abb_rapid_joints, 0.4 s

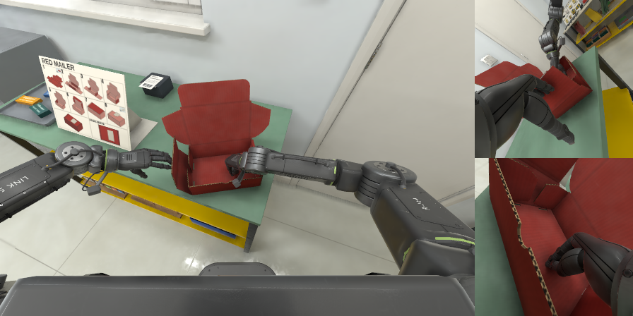R joints 55 28 -87 101 34 -53 41, 472 16 774, 0 0 -100, 74 67 0, 0, tips 12 42 102, 18 38 104, 6 41 104, -11 42 102, -23 44 92. L joints 16 78 -37 110 -54 41 98, 423 258 872, 22 -28 -94, -21 92 -32, 81, tips 12 10 103, 18 -87 105, 4 -89 105, -11 -90 102, -24 -88 86. Torso joints 702. Base. Head 0 54. Camera 124 2 1362, 58 0 -81, 0 -100 0
T_ROB_R: MoveAbsJ [55.5,28.0,-87.0,100.8,33.7,-52.7,41.2], vmax, fine, tool0;
T_ROB_R: g_MoveTo 0.0;
T_ROB_R: Set_thumb [12.0,41.5,101.9];
T_ROB_R: Set_index [17.7,38.3,104.1];
T_ROB_R: Set_middle [6.0,41.2,103.9];
T_ROB_R: Set_ring [-11.0,42.0,102.2];
T_ROB_R: Set_little [-23.4,44.3,91.8];
T_ROB_L: MoveAbsJ [16.4,77.6,-37.0,110.2,-53.9,41.4,98.1], vmax, fine, tool0;
T_ROB_L: g_MoveTo 80.6;
T_ROB_L: Set_thumb [12.5,10.4,103.3];
T_ROB_L: Set_index [17.6,-86.5,105.1];
T_ROB_L: Set_middle [3.7,-89.4,105.3];
T_ROB_L: Set_ring [-10.8,-89.8,101.9];
T_ROB_L: Set_little [-23.5,-87.8,85.8];
Set_torso [701.8];
Set_base [0.0,0.0,0.0];
Set_head [-0.1,54.4];

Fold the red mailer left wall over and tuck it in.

T_ROB_R: MoveAbsJ [55.0,27.8,-87.2,100.0,33.6,-52.1,41.1], vmax, fine, tool0;
T_ROB_R: Set_thumb [17.0,68.3,84.0];
T_ROB_R: Set_index [15.8,22.2,95.4];
T_ROB_R: Set_middle [4.4,32.4,99.3];
T_ROB_R: Set_ring [-11.0,42.7,102.2];
T_ROB_R: Set_little [-23.5,44.5,91.8];
T_ROB_L: MoveAbsJ [28.1,70.3,-41.9,111.2,-71.1,48.3,112.6], vmax, fine, tool0;
T_ROB_L: Set_thumb [12.5,10.6,103.3];
T_ROB_L: Set_index [17.7,-88.9,104.2];
T_ROB_L: Set_middle [3.4,-90.9,104.6];
T_ROB_L: Set_ring [-11.0,-89.6,101.9];
T_ROB_L: Set_little [-24.0,-87.6,85.7];
Set_head [-0.2,54.3];
